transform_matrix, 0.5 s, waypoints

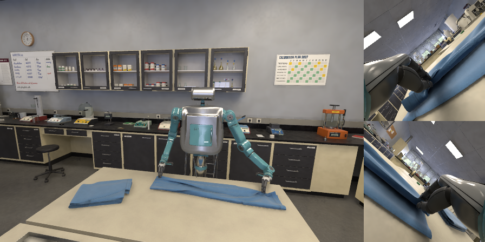R 264 -331 39, 65 0 -76, 76 0 65, 0, tips 15 34 124, 21 49 125, 7 48 126. L 324 494 41, 61 -22 -77, -72 27 -64, 0, tips 17 -34 125, 22 -49 125, 7 -49 125. Base. Camera 1576 92 778, -97 -18 -18, -18 98 1
right matrix: -0.004 0.764 0.646 0.264 1.000 0.004 0.002 -0.331 -0.001 0.646 -0.764 0.039; gripper: 0.000; thumb: 0.015 0.034 0.124; index: 0.021 0.049 0.125; middle: 0.007 0.048 0.126
left matrix: -0.342 -0.718 0.606 0.324 -0.940 0.265 -0.216 0.494 -0.006 -0.644 -0.765 0.041; gripper: 0.000; thumb: 0.017 -0.034 0.125; index: 0.022 -0.049 0.125; middle: 0.007 -0.049 0.125
base: 0.000 0.000 0.000

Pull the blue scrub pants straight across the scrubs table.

right matrix: -0.004 0.764 0.645 0.254 1.000 0.004 0.002 -0.332 -0.001 0.645 -0.764 0.037; thumb: 0.018 0.064 0.111; index: 0.019 0.028 0.114; middle: 0.005 0.039 0.119
left matrix: -0.343 -0.718 0.605 0.323 -0.939 0.266 -0.216 0.494 -0.006 -0.643 -0.766 0.040; thumb: 0.019 -0.064 0.112; index: 0.018 -0.028 0.115; middle: 0.005 -0.039 0.120
